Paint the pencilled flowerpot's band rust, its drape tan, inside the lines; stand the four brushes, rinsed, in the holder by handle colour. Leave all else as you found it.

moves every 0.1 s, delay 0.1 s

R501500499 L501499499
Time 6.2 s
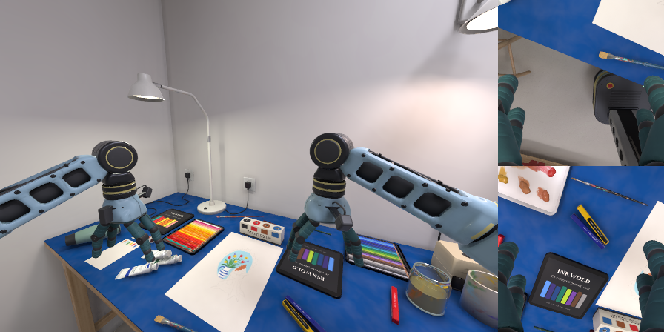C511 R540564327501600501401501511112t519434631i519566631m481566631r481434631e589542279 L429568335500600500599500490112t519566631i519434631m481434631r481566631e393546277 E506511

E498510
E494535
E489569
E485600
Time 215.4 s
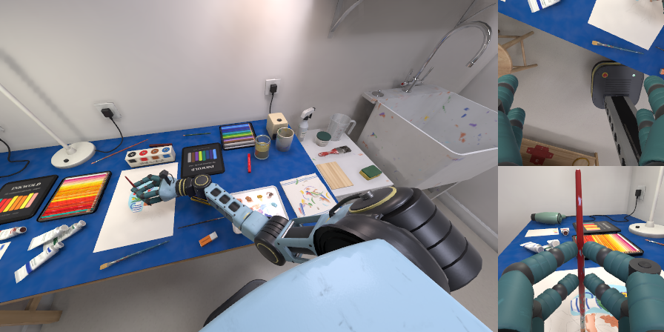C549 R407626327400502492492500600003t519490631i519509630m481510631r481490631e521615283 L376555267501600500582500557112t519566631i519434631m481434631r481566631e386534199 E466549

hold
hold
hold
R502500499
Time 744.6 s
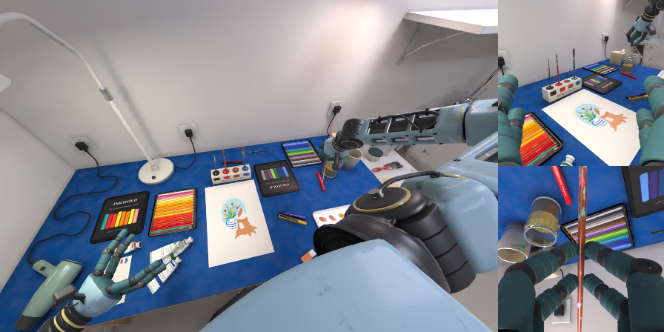C549 R584621374514584552403500526003t519491631i519510631m481509631r481490631e606529293 L432614280556500583583500444112t519566631i519434631m481434631r481566631e413594161 E466549

R508497505507502498500
R507497505507502498500
R507497505507502498500
R507497505507501498500
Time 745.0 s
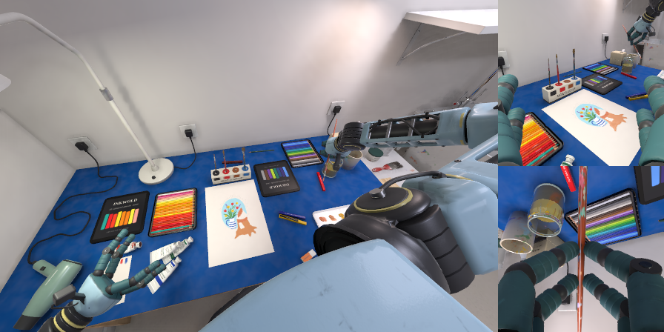C549 R587621376517580558404500528003t519491631i519510631m481509631r481490631e607529292 L432614280556500583583500444112t519566631i519434631m481434631r481566631e413594161 E466549

R507497504507501498500
R508497504508500498500
R508498504508500497500
R509498504508500497500
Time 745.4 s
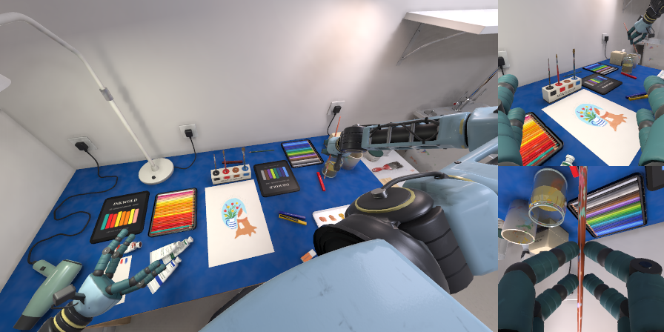C549 R589620378520574564404500529003t519491631i519510631m481509631r481490631e608531291 L432614280556500583583500444112t519566631i519434631m481434631r481566631e413594161 E466549

R509498503508500497500
R508498503508500498500
R508498503508500498500
R507498504508500498500
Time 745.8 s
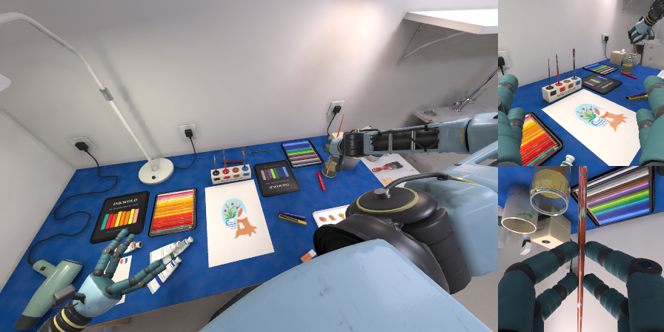C549 R592619380522567571404500529003t519491631i519510631m481509631r481490631e608532290 L432614280556500583583500444112t519566631i519434631m481434631r481566631e413594161 E466549

R508498505508500497500
R508498505509500497500
R509498505509500497500
R509498505509500497500
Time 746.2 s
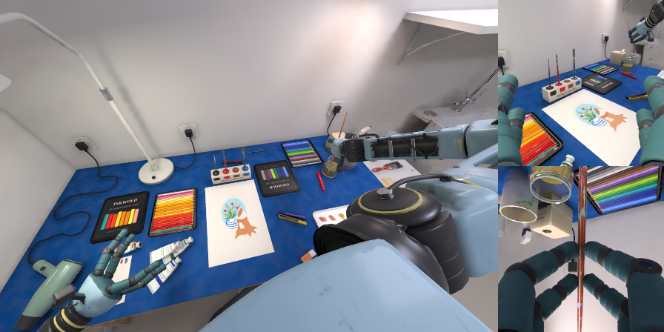C549 R595619382524560577404500529003t519491631i519510631m481509631r481490631e609535290 L432614280556500583583500444112t519566631i519434631m481434631r481566631e413594161 E466549

R509499504509500497500
R508499505509500497500
R508500504509500498500
R507500504509500498500
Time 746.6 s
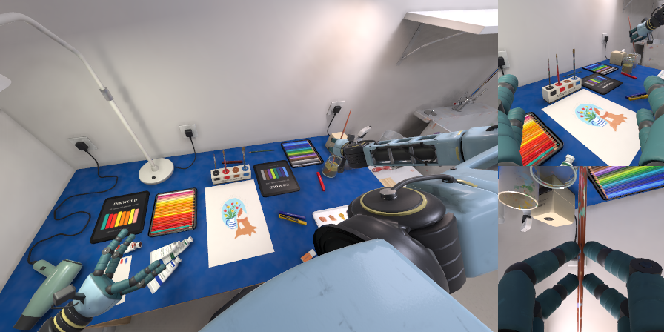C549 R598618384525551582404501529003t519491631i519510631m481509631r481490631e610537290 L432614280556500583583500444112t519566631i519434631m481434631r481566631e413594161 E466549

R506499502507500498500
hold
hold
hold
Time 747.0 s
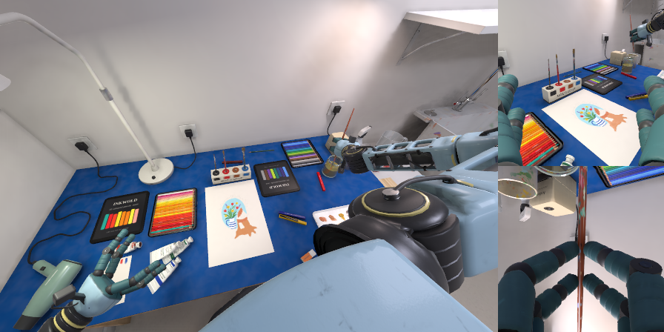C549 R600618385526544586404500529003t519491631i519510631m481509631r481490631e610539291 L432614280556500583583500444112t519566631i519434631m481434631r481566631e413594161 E466549

hold
R503499501503500499500
R506499503506500498500
R509499504509500498500
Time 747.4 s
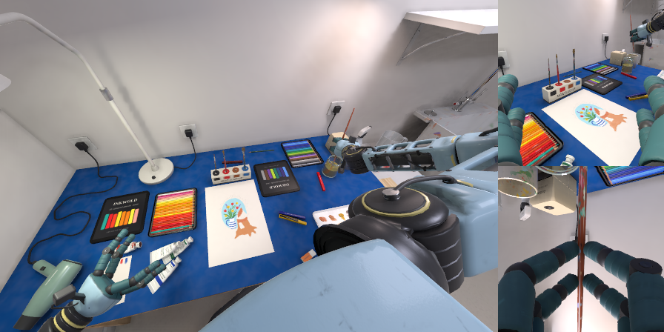C549 R601618386527543586404500529003t519491631i519510631m481509631r481490631e610539291 L432614280556500583583500444112t519566631i519434631m481434631r481566631e413594161 E466549

R510499504510500498500
R510499504510500497500
R510499504510500497500
R509500504510500497500
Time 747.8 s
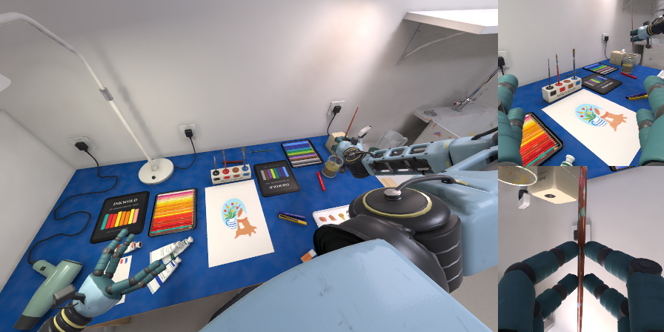C549 R604618387528532591404500529003t519491631i519510631m481509631r481490631e610542293 L432614280556500583583500444112t519566631i519434631m481434631r481566631e413594161 E466549

R509499504511500497500
R509499504511500497500
R510499504511500497500
R510499504510501497500
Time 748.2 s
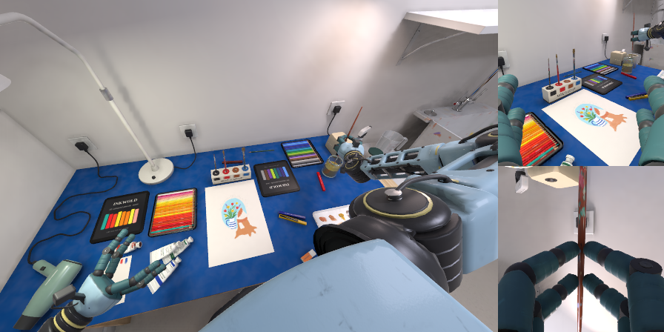C549 R607618389528520594404500529003t519491631i519510631m481509631r481490631e609545296 L432614280556500583583500444112t519566631i519434631m481434631r481566631e413594161 E466549

R509499504510501497500
R509499504510501497500
R507500504510500497500
R507500504508500497500
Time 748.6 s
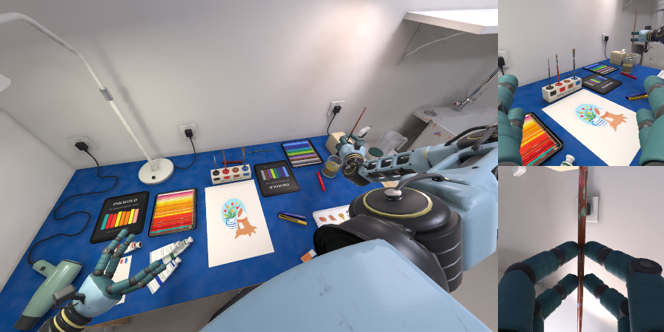C549 R610617391529508595404500529003t519491631i519510631m481509631r481490631e607549300 L432614280556501583583500444112t519566631i519434631m481434631r481566631e413594161 E466549

R505499503507500498500
R503499502
R502498501503500499500
R501499500
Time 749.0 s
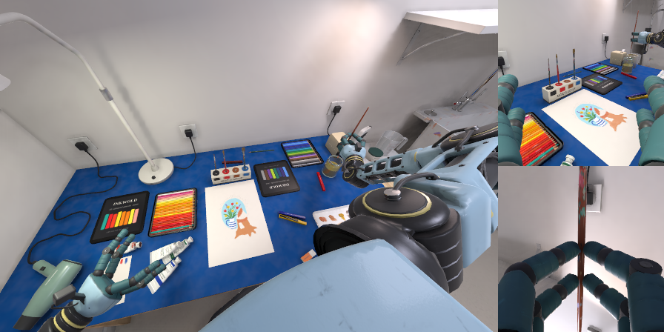C549 R612617393529500596404500529003t519491631i519510631m481509631r481490631e606551302 L432614280556501583583500444112t519566631i519434631m481434631r481566631e413594161 E466549

hold
hold
hold
R500502499
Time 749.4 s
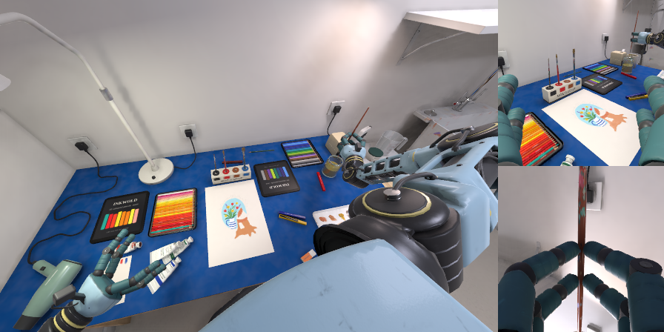C549 R612617393529499596404500529003t519491631i519510631m481509631r481490631e606551302 L432614280556500583583500444112t519566631i519434631m481434631r481566631e413594161 E466549

R500505499
R500510498
R500514497
R499519498
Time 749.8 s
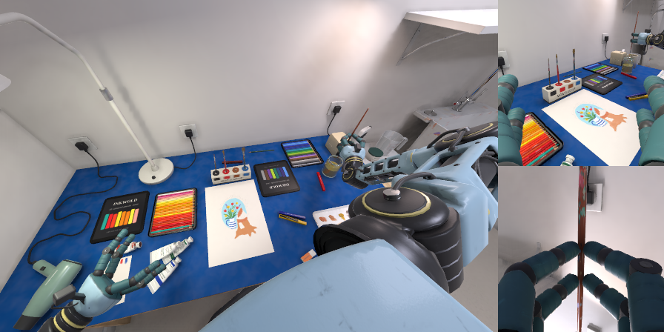C549 R613620393529499596404500529003t519491631i519510631m481509631r481490631e605553304 L432614280556500583583500444112t519566631i519434631m481434631r481566631e413594161 E466549

R499522499
R498525500
R499525500
R500525499
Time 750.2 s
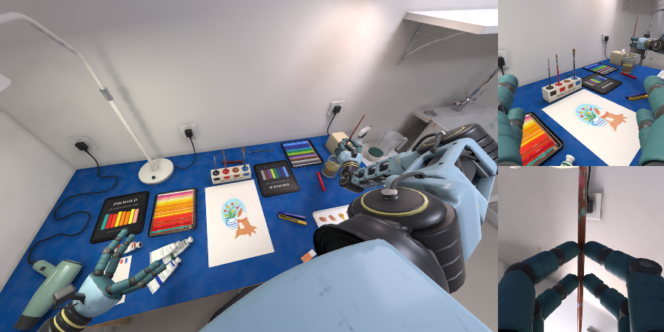C549 R612627393529499596404500529003t519491631i519510631m481509631r481490631e601559309 L432614280556501583583500444112t519566631i519434631m481434631r481566631e413594161 E466549

R501526499
R500525498
R500523499e484520512
R500519498
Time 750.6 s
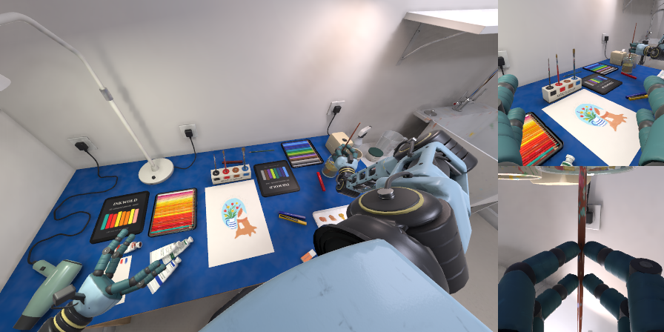C549 R613636393529499596404500529003t519491631i519510631m481509631r481490631e596566312 L432614280556501583583500444112t519566631i519434631m481434631r481566631e413594161 E466549

R500515499
R500510498
R500506498
R498502499i500495499m500493497
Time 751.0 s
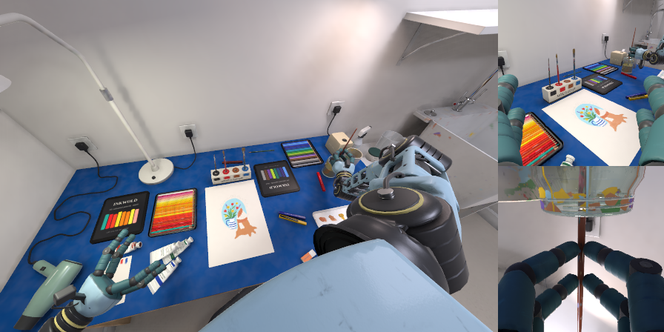C549 R613642393529499596404500529003t519491631i519510631m481509631r481490631e593570314 L432615279556501583583500444112t519566631i519434631m481434631r481566631e414594161 E466549

R496500499
R495499496
R496499492
R501499490
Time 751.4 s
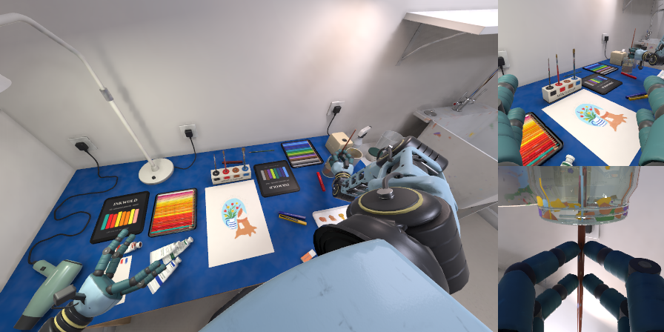C549 R611642392529499596404500529003t519491631i519510631m481509631r481490631e593569314 L432615280556500583583500444112t519566631i519434631m481434631r481566631e413594161 E466549

R506500490
R510500496
R512500502
R510500509
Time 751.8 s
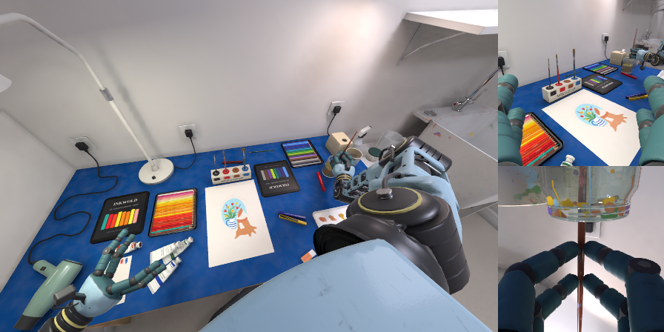C549 R613642390529499596404500529003t519491631i519510631m481509631r481490631e594570314 L432615280556500583583500444112t519566631i519434631m481434631r481566631e414594161 E466549

R505499513
R498499513
R492498511
R487499506
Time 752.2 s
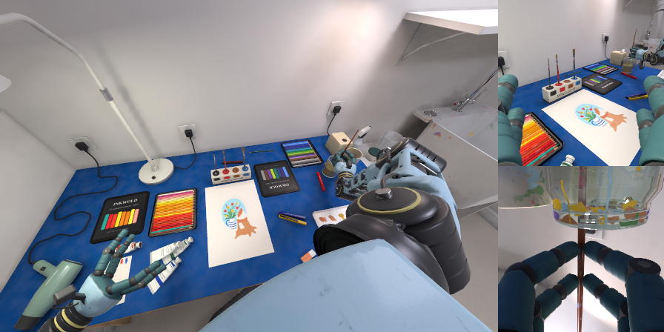C549 R615643394529499596404500529003t519491631i519510631m481509631r481490631e592571315 L432615280556501583583500444112t519566631i519434631m481434631r481566631e413594161 E466549

R486498501
R487500494
R490499488
R495499485
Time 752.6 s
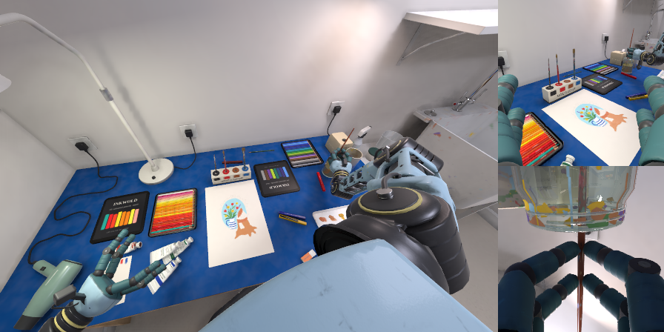C549 R611643395529499596404500529003t519491631i519510631m481509631r481490631e592570315 L432615280556500583583500444112t519566631i519434631m481434631r481566631e414594161 E466549

R501498484
R507499487
R512499491
R515498498
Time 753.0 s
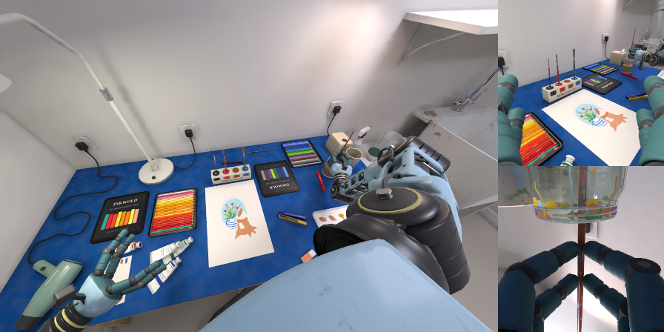C549 R611642390529499596404500529003t519491631i519510631m481509631r481490631e594569314 L432615280556500583583500444112t519566631i519434631m481434631r481566631e414594161 E466549

R515498504
R510499509
R505499512
R497499512
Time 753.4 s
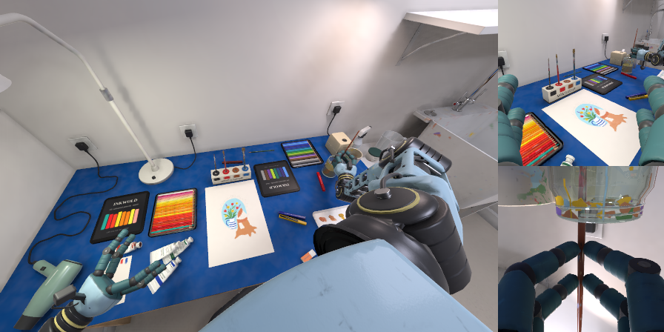C549 R615642392529499596404500529003t519491631i519510631m481509631r481490631e593570314 L432615280556500583583500444112t519566631i519434631m481434631r481566631e413594161 E466549

R491499510
R487499505
R485498500i500494497m500494497r500506498
R487498494
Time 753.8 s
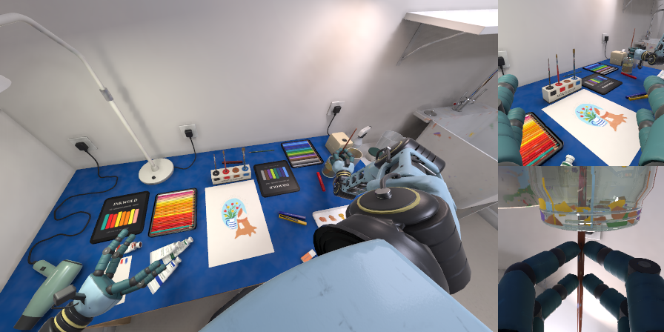C549 R613642395529499596404500529003t519491631i519510631m481509631r481490631e592571315 L432615280556501583583500444112t519566631i519434631m481434631r481566631e413594161 E466549

R490498489
R496498485
R501498484
R508498487
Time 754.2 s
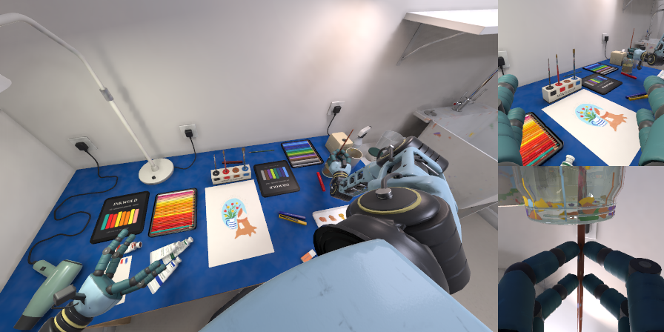C549 R610642392529499596404500529003t519491631i519510631m481509631r481490631e594569314 L432615280556500583583500444112t519566631i519434631m481434631r481566631e414594161 E466549

R512499492
R514500498
R514500504
R510500510
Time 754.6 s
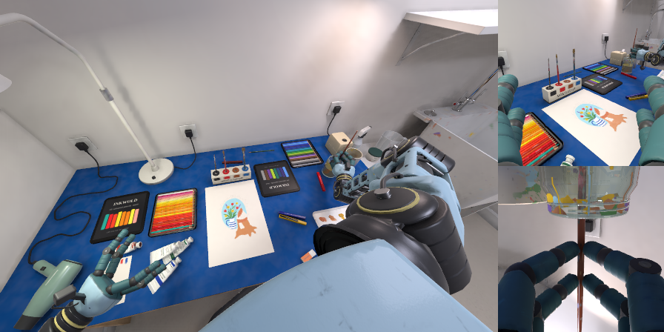C549 R614642390529499596404500529003t519491631i519510631m481509631r481490631e594569313 L432615280556500583583500444112t519566631i519434631m481434631r481566631e413594161 E466549

R504499513
R497499514e492504506
R491499512
R487500506
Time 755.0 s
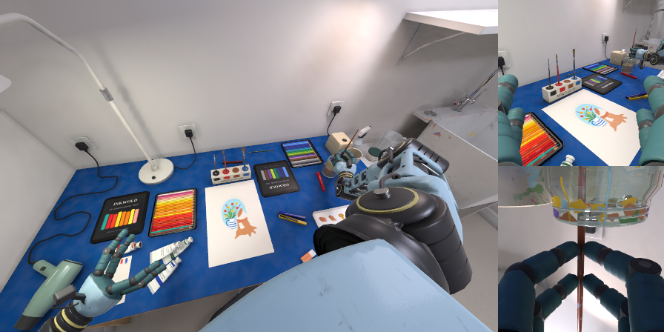C549 R615642394529499596404500529003t519491631i519510631m481509631r481490631e592571315 L432615280556501583583500444112t519566631i519434631m481434631r481566631e414594161 E466549

R486500500
R487500493
R489499489
R493499490
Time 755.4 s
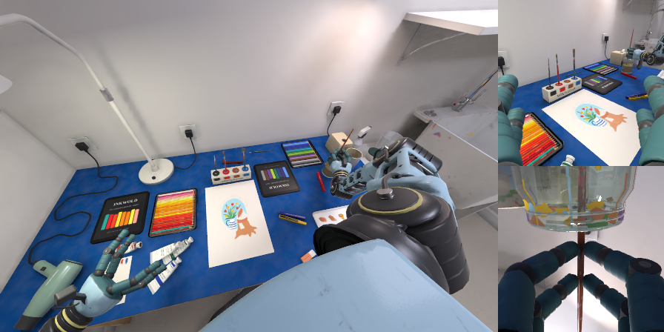C549 R610643395529499596404500529003t519491631i519510631m481509631r481490631e592571315 L432615279556500583583500444112t519566631i519434631m481434631r481566631e414594161 E466549

hold
R499499497
hold
hold
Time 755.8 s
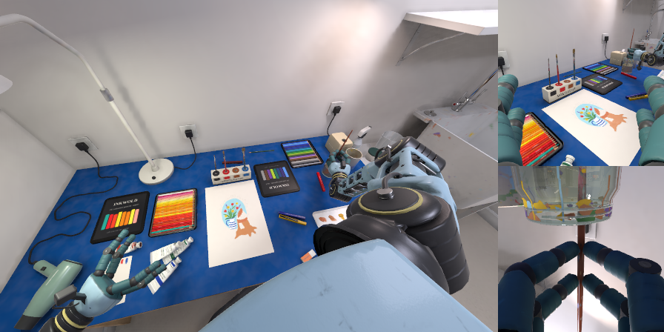C549 R609643393529499596404500529003t519491631i519510631m481509631r481490631e592570315 L432615280556500583583500444112t519566631i519434631m481434631r481566631e414594161 E466549

R502499494
R504498490
R508498488
R512498491
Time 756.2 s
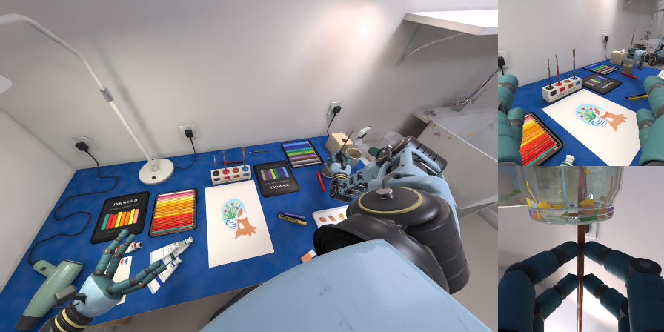C549 R610643391529499596404500529003t519491631i519510631m481509631r481490631e593570314 L432615279556500583583500444112t519566631i519434631m481434631r481566631e414594161 E466549

R514498497501500500500
R514498503
R510498509
R505498512
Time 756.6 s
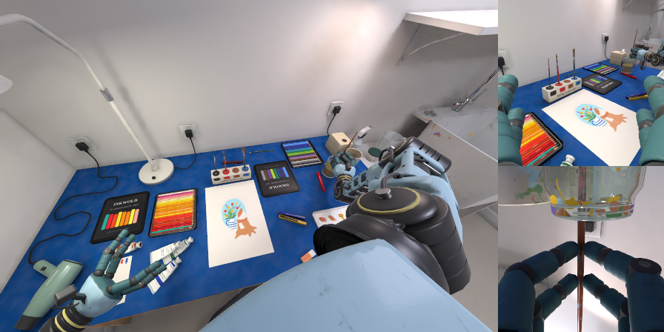C549 R614642391529499596404500529003t519491631i519510631m481509631r481490631e593570314 L432615280556500583583500444112t519566631i519434631m481434631r481566631e414594161 E466549

R498499513
R491500510
R487500506
R486499500
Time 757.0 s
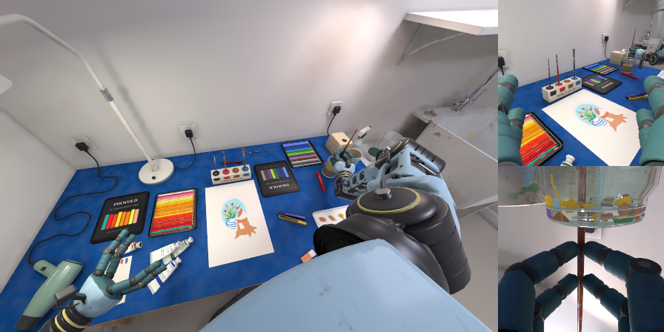C549 R613642395529499596404500529003t519491631i519510631m481509631r481490631e592571315 L432615280556501583583500444112t519566631i519434631m481434631r481566631e414594161 E466549

R487498494
R490498489
R496499485
R502499485
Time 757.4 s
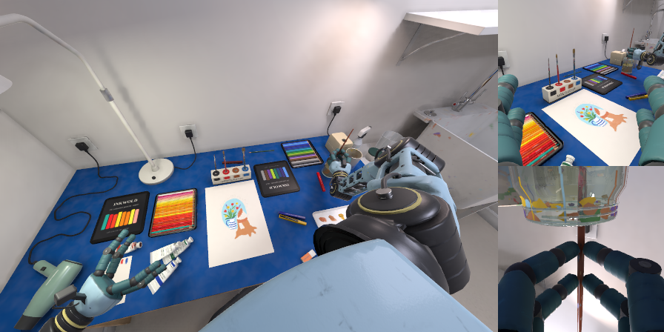C549 R610642393529499596404500529003t519491631i519510631m481509631r481490631e593570314 L432615279556500583583500444112t519566631i519434631m481434631r481566631e414594161 E466549

R509499487
R513499492
R515499498
R514500504
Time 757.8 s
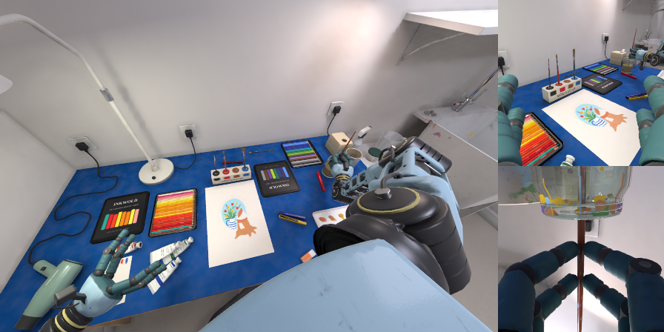C549 R612642390529499596404500529003t519491631i519510631m481509631r481490631e594570313 L432615280556500583583500444112t519566631i519434631m481434631r481566631e414594161 E466549

R509500509
R504500512
R498499512
R492499511
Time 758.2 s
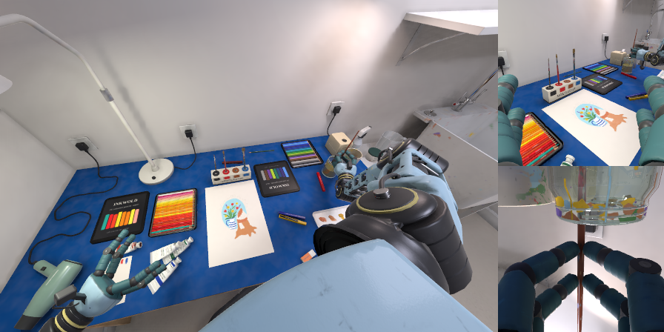C549 R615643393529498596404500529003t519491631i519510631m481509631r481490631e593571314 L432615280556501583583500444112t519566631i519434631m481434631r481566631e414594161 E466549

R488499506
R486499501
R487499495
R490499490
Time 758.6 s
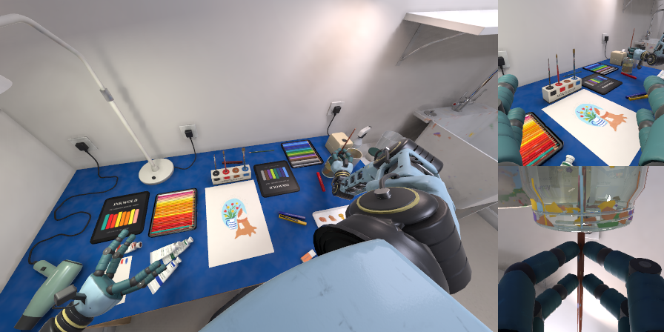C549 R611643395529499596404500529003t519491631i519510631m481509631r481490631e592571315 L432615280556501583583500444112t519566631i519434631m481434631r481566631e414594161 E466549

R496498486
R502498484
R508498486
R512499491i500495498m500495498r500507497
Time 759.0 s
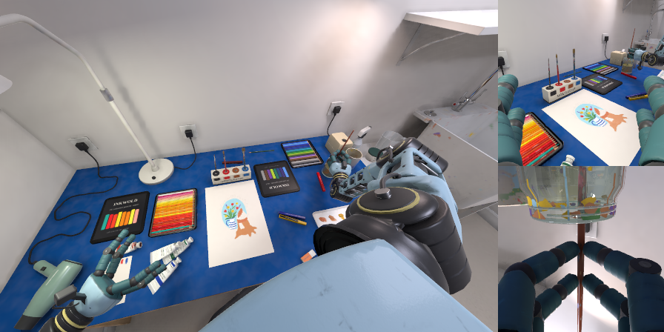C549 R610642391529499596404500529003t519491631i519510631m481509631r481490631e594570314 L432615279556500583583500444112t519566631i519434631m481434631r481566631e414594161 E466549

R514499498
R514499504
R510499509
R505499512
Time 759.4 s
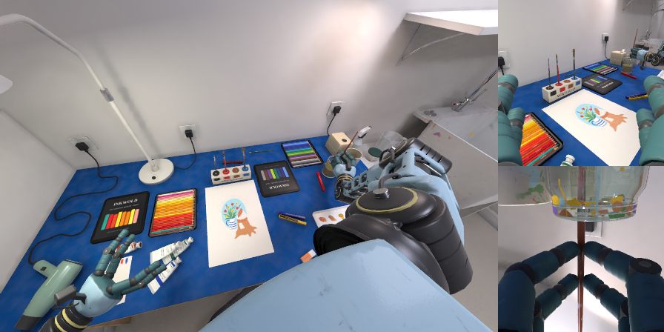C549 R615642391529499596404500529003t519491631i519510631m481509631r481490631e594570313 L432615280556500583583500444112t519566631i519434631m481434631r481566631e414594161 E466549

R498499512e494502506
R493499511
R488499507
R486498502
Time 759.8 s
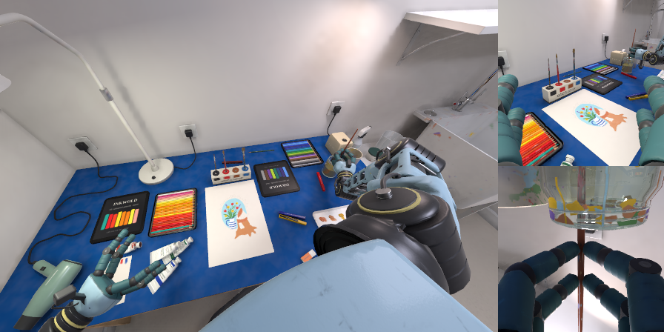C549 R614642395529499596404500529003t519491631i519510631m481509631r481490631e592571315 L432615280556501583583500444112t519566631i519434631m481434631r481566631e413594161 E466549

R487498495
R490498489
R495499485
R500499485
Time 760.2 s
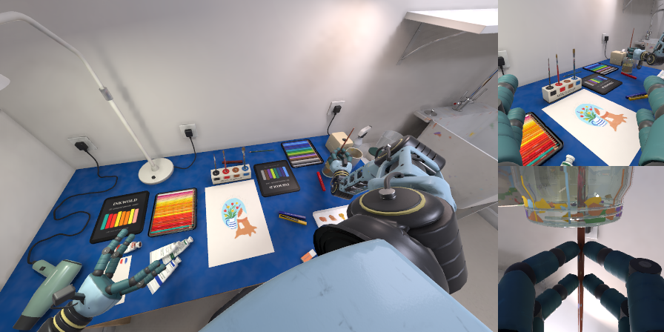C549 R610641394529499596404500529003t519491631i519510631m481509631r481491631e593569315 L432614279556500583583500444112t519566631i519434631m481434631r481566631e413594161 E466549

R507499487
R512500491
R514500496
R513500502
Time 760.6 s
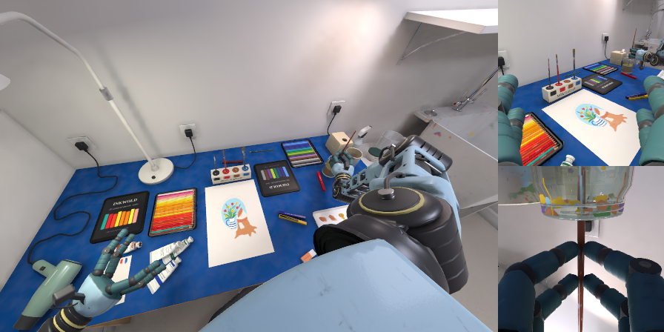C549 R613642390529499596404500529003t519491631i519510631m481509631r481491631e594569314 L432614280556500583583500444112t519566631i519434631m481434631r481566631e413594161 E466549

R510499508
R506499511
R498499510
R491499506
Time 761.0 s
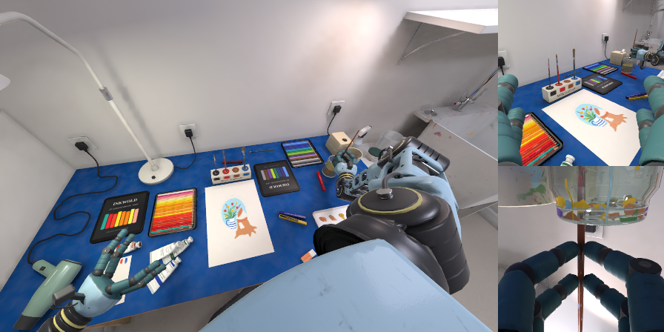C549 R616642393529499596404500529003t519491631i519510631m481509631r481491631e593570314 L432614280556500583583500444112t519566631i519434631m481434631r481566631e413594161 E466549

R490500500
R492500495
R496500494
hold
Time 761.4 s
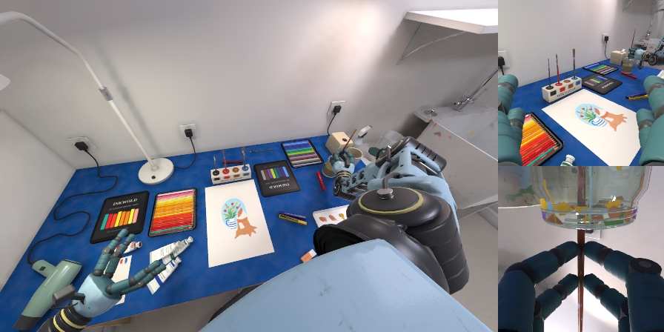C549 R613642393529499596404500529003t519491631i519510631m481509631r481491631e593570314 L432614279556500583583500444112t519566631i519434631m481434631r481566631e413594161 E466549

hold
hold
R500496499
R499493499
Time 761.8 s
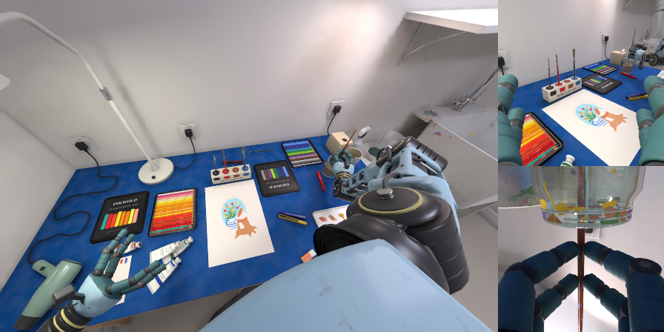C549 R613642393529499596404500529003t519491631i519510631m481509631r481491631e593570314 L432614280556500583583500444112t519566631i519434631m481434631r481566631e413594161 E466549

R500487499
R500483499
R501478499
R501474499
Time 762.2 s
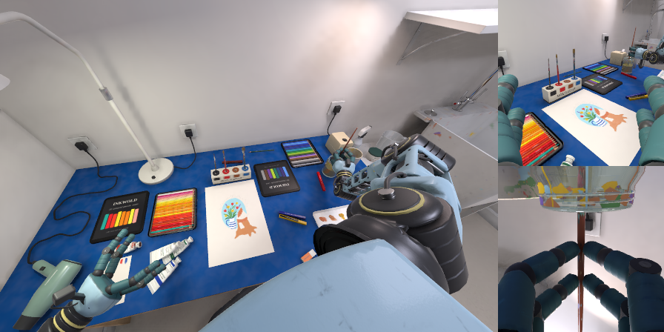C549 R613638393529499596404500529003t519491631i519510631m481509631r481491631e596566313 L432614279556500583583500444112t519566631i519434631m481434631r481566631e413594161 E466549

R500472499
R499472500
R499472499
R499472498
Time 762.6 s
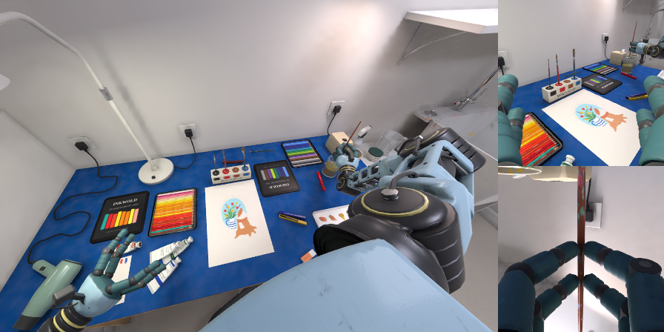C549 R613629393529499596404500529003t519491631i519510631m481509631r481491631e601559309 L432614280556500583583500444112t519566631i519434631m481434631r481566631e413594161 E466549

R500473498
R500476498
R500479499
R500483499
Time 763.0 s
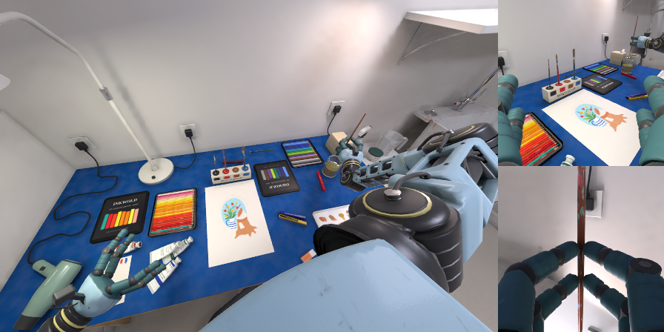C549 R613621393529499596404500529003t519491631i519510631m481509631r481491631e605553304 L432614280556500583583500444112t519566631i519434631m481434631r481566631e413594161 E466549

R500488500
R500492499
R499496499
hold
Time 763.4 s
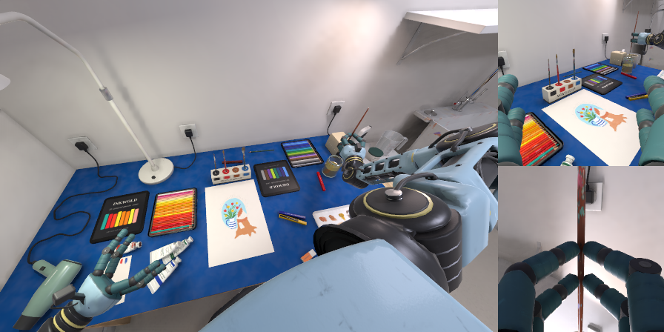C549 R613617393529499596404500529003t519491631i519510631m481509631r481491631e606551302 L432614280556500583583500444112t519566631i519434631m481434631r481566631e413594161 E466549

hold
hold
R500499499500500499500
R500499499499500498500
